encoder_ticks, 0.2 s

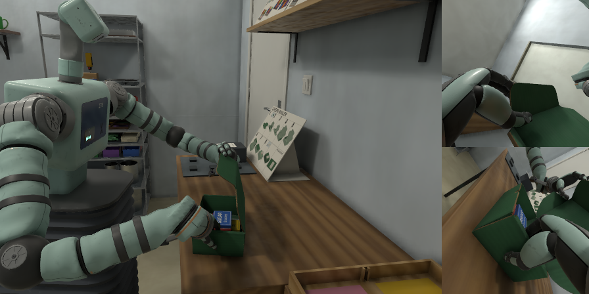R joints 20 45 -11 103 107 -74 -50, 476 -220 835, 33 21 -92, 10 96 25, 4, tips 11 31 104, 14 47 104, 2 48 104. L joints 53 33 -50 77 -16 62 23, 514 -31 995, 24 -96 -16, 32 23 -92, 33, tips 13 -17 105, 18 -65 106, 4 -62 106. Torso joints 229. Camera 490 -895 1276, 0 96 -27, 100 1 2
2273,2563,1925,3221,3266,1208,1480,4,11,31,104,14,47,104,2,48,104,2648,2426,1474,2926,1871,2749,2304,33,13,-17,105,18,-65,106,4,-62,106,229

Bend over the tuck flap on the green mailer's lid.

2273,2561,1925,3219,3266,1209,1478,0,18,56,92,16,32,97,3,39,100,2634,2430,1474,2943,1907,2716,2353,30,12,-17,105,18,-57,105,4,-62,106,229
